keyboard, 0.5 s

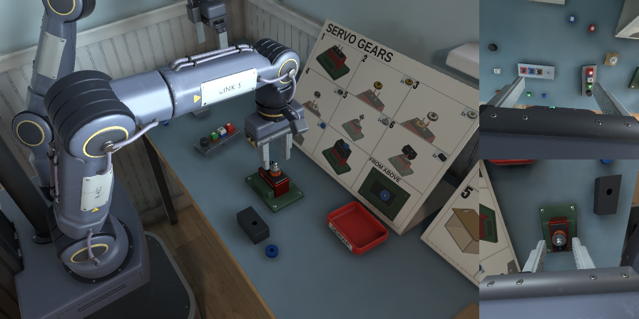R 30 556 584, 0 100 0, -86 0 -52, 42. L -108 454 901, 0 100 0, 53 0 -85, 110. Base. Camera 662, -6 69 72, 100 8 0

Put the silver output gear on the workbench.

R> f5 w1 x5
